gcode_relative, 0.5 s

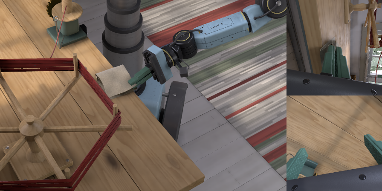R 398 -361 230, 0 0 -100, 0 -100 0, 110. L 377 122 23, 74 -63 -25, -2 -39 92, 2. Camera 1360 322 1067, -66 -11 -74, -21 98 4

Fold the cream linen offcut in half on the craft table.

T1 G91 G1 X0.0 Y-0.1 Z0.0
T2 G91 G1 X0.2 Y2.9 Z-2.6 A-8.6 B13.3 C5.4 S0.0
